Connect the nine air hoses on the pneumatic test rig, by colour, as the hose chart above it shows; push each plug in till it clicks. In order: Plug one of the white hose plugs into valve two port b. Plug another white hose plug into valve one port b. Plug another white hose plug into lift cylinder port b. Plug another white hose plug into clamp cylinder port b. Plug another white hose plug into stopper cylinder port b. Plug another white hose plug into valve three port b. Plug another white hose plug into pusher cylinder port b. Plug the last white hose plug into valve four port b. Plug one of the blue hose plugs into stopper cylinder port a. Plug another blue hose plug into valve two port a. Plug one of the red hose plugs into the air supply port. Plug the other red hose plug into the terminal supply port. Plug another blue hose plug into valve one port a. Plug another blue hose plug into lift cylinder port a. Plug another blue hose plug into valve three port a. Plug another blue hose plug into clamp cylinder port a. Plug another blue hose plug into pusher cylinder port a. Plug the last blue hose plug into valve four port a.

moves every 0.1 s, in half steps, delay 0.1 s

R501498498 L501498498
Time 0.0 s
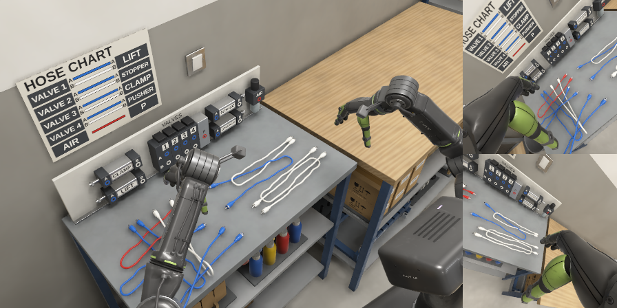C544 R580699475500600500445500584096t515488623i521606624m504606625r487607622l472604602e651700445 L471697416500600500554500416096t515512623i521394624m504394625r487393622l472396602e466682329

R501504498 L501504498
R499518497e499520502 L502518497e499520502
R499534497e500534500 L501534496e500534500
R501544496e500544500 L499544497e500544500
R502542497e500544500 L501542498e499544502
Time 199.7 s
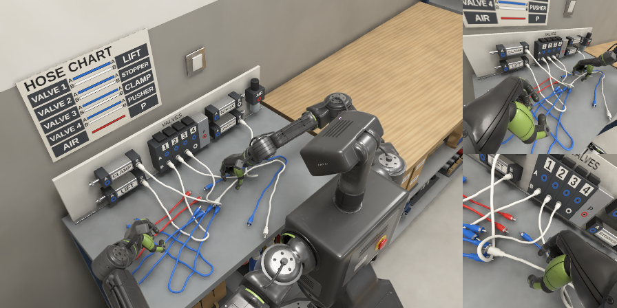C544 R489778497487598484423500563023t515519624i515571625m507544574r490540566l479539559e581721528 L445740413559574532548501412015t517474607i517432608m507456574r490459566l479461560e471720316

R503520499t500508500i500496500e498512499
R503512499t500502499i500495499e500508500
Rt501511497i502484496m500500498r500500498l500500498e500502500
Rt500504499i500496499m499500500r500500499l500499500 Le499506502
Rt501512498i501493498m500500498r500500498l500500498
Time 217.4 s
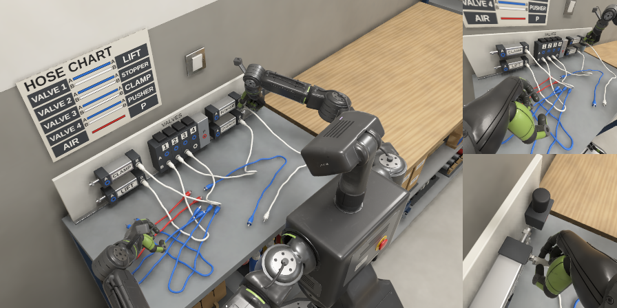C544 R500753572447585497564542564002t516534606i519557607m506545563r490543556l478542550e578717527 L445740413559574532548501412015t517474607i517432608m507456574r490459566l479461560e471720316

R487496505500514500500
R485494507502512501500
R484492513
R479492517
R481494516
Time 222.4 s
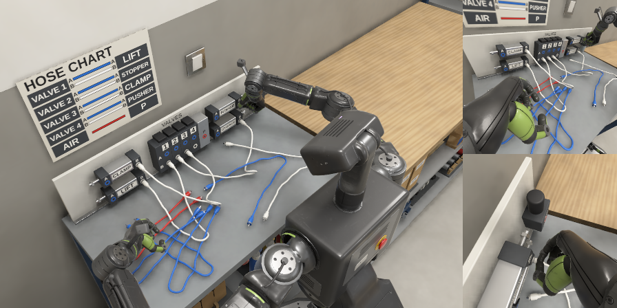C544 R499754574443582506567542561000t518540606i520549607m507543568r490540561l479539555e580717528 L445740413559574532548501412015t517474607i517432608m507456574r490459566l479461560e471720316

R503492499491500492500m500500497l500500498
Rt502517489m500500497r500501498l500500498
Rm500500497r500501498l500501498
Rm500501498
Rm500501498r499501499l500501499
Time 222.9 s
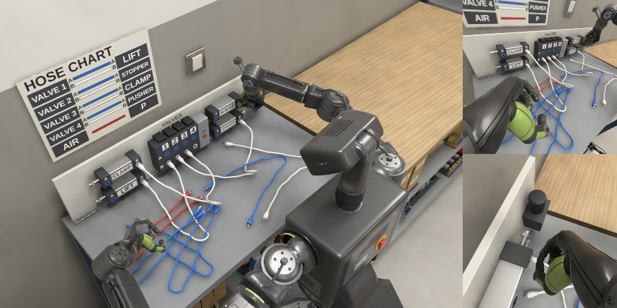C544 R499753573447584502569542559000t518540606i520550607m507544564r491540557l479540552e577716527 L445740413559574532548501412015t517474607i517432608m507456574r490459566l479461560e471720316

R505500496501498498500m500501499l500501499
R509502487503494499500m500501499r499501499
R517508465508488496500t502515491i503488491m500500501r500501500l500501500
R526514440513478492500t501504496i501499496m500500502r500500502l501499503
R525518428520464489500t500492500i498513500m500500506r500499507l501498507e557510512
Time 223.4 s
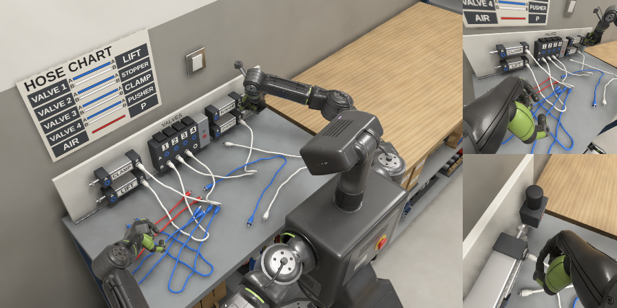C544 R503755566450586502564536568000t518540606i520550607m507545564r490541557l478541552e584718529 L445740413559574532548501412015t517474607i517432608m507456574r490459566l479461560e471720316

R513518424528454488500t500487501i498516500m500499507r500499506
R493526437532448488500t500487501i498515502m499500506
R468540461532448488500t500492501i499508501m499500506r500500502l500500502
R454556486528454490500m500500504r500500502l500500502
R454566503521466495500r500500502
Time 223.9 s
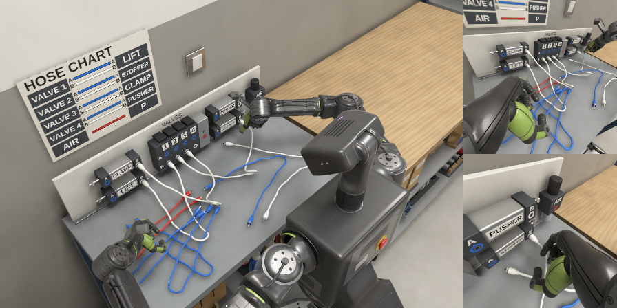C544 R498765553457590507529507596013t518527606i518567608m506544573r490540564l479539559e588722530 L445740413559574532548501412015t517474607i517432608m507456574r490459566l479461560e471720316

R469560510513480499500r500500502e486522495
R484538509507490500500
R494516505503496502500t499499500
hold
R502500501500500500500
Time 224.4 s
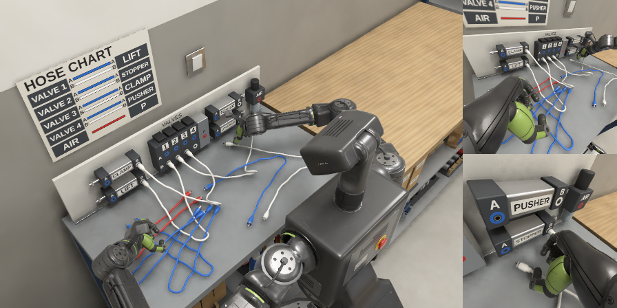C544 R493775554457590508518500598014t517526606i518567608m507544574r490540566l479539560e586726529 L445740413559574532548501412015t517474607i517432608m507456574r490459566l479461560e471720316

hold
hold
R496506499500508500500
R486516500499516502500
R472530498499526502500
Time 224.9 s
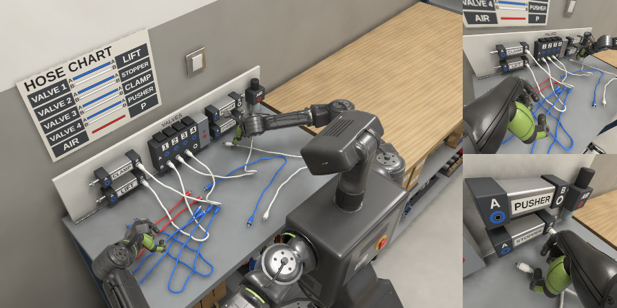C544 R491777554457590510524500597014t517526606i518567608m507544574r490540566l479539560e582727528 L445740413559574532548501412015t517474607i517432608m507456574r490459566l479461560e471720316

R467538499502532501500
R475536497502524501500
R488530499500512500500
R497518501
R503510499
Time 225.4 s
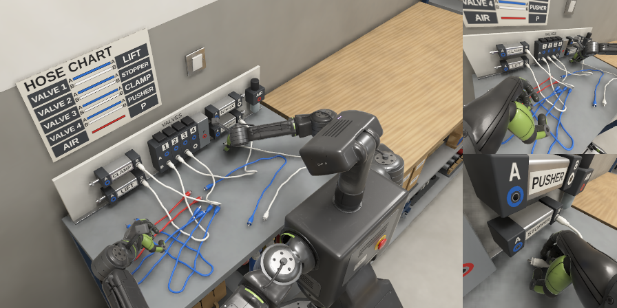C544 R485786554460590517540500591014t517526606i518567608m507544574r490540566l479539560e571733523 L445740413559574532548501412015t517474607i517432608m507456574r490459566l479461560e471720316

hold
hold
Rt500505500i500495500
hold
Ri500495500
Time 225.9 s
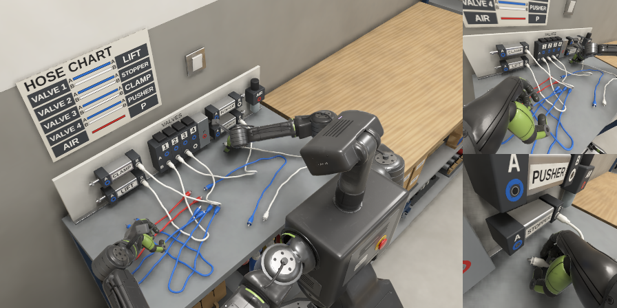C544 R486786554460590517540500592010t517529606i518564608m507544574r490540566l479539560e571733523 L445740413559574532548501412015t517474607i517432608m507456574r490459566l479461560e471720316

Rt501502500i501495500
Ri501495500
Rt500497500i500495500
Ri500495500
Rt500503499i500497499
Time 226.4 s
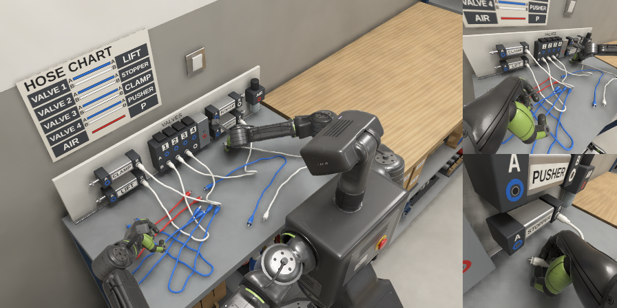C544 R485786554460590517540500592007t517529607i518558608m507544574r490540566l479539560e571733523 L445740413559574532548501412015t517474607i517432608m507456574r490459566l479461560e471720316

Rt501512496i502492495m500500498r500500498l500500498
Rt502519492i503487491m500500497r500500497l501500497
Rt502519490i503485490
Rm500500497r500500497l501501497
Rt502518490i503484490m500500497r500500497
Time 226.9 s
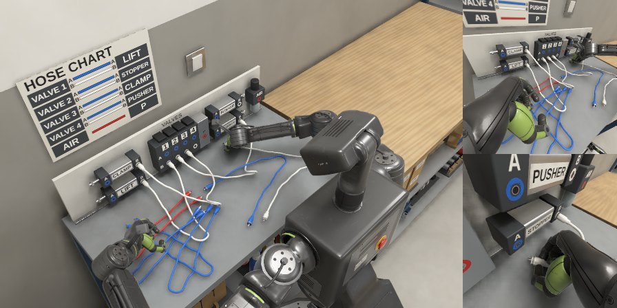C544 R485786554460590517540500592002t517533606i519557607m507544571r490540563l479539557e571733523 L445740413559574532548501412015t517474607i517432608m507456574r490459566l479461560e471720316

Rt502518490m500500497l500500498
Rm500500497r500500497l500500498
hold
Ri503483489m500500497r500501497l500501498
R505492496
R511482491t502518489m500500497r500501498l500501498
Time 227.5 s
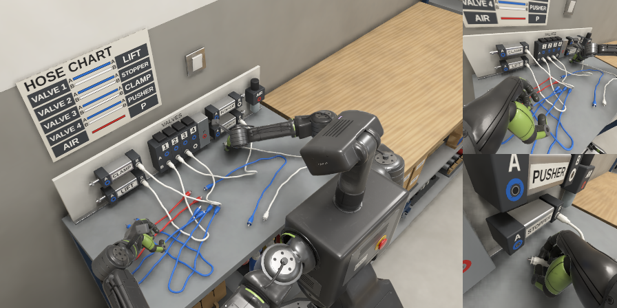C544 R486786554460590517540500592002t517533607i519557608m507544566r490541558l479540553e571733523 L445740413559574532548501412015t517474607i517432608m507456574r490459566l479461560e471720316

R516470487e513482509
R516462484e510476510
R513466487m500501499r499501499l500501499
R508474491
hold
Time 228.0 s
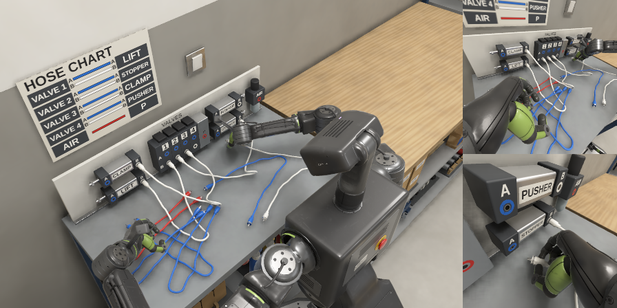C544 R489779551460590518540500592002t517534606i518557608m507545563r490542557l478541551e574729525 L445740413559574532548501412015t517474607i517432608m507456574r490459566l479461560e471720316

hold
R503498502
hold
hold
hold
R506492499
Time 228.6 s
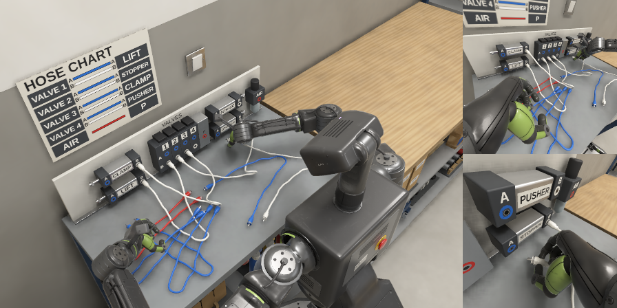C544 R489778551460590517540500592002t517534606i518557608m507545563r490542556l478542551e574729525 L445740413559574532548501412015t517474607i517432608m507456574r490459566l479461560e471720316

R511482502
R521466505501502503500
R529450508499502504500
R538436516493508507500
R543428525483518510500
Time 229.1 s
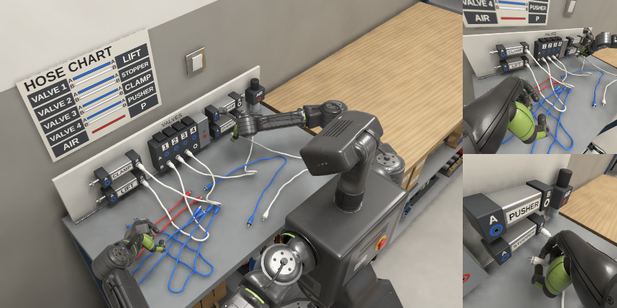C544 R494767553457589517543503590002t517534606i518557608m507545563r490542556l478542551e580725528 L445740413559574532548501412015t517474607i517432608m507456574r490459566l479461560e471720316

R550430537472530520500e538470512
R552436548463540526500
R543452551465540527500
R528470548473532522500
R510490538483520515500
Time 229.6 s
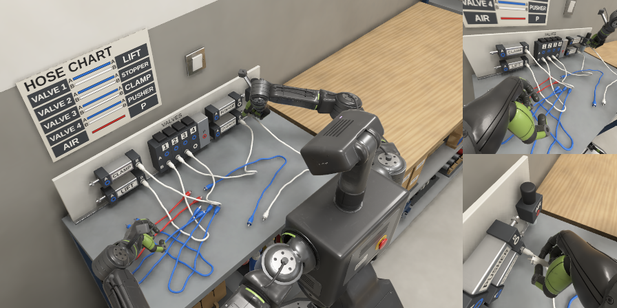C544 R505753565443582508564538567002t517534606i518557608m507545563r490542556l478542551e589720530 L445740413559574532548501412015t517474607i517432608m507456574r490459566l479461560e471720316

R495502528493510507500
R491506516
R494504508
R499502504500500500500
hold
